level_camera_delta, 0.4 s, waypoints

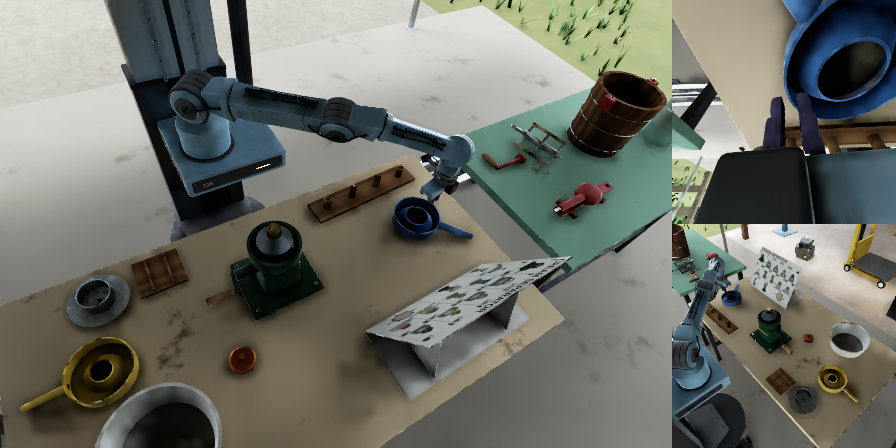R 393 902 794, 0 100 0, -76 0 -65, 14. Base. Camera 973, 7 80 59, 100 -9 0

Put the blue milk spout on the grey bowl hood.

R500533499500500500500
